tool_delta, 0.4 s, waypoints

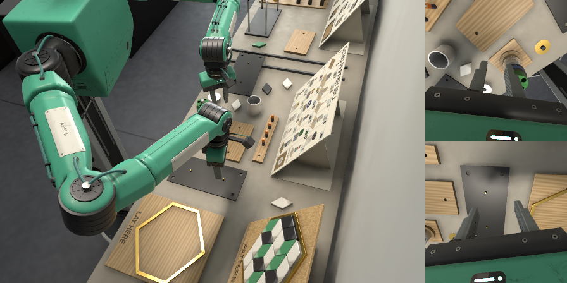R -57 845 607, 0 100 0, -17 0 -99, 60. L -54 821 868, 0 100 0, -96 0 -27, 30. Base. Camera 975, -7 77 64, 100 10 0

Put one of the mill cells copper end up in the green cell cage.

R500500500 L548432531500500448500 B500500500
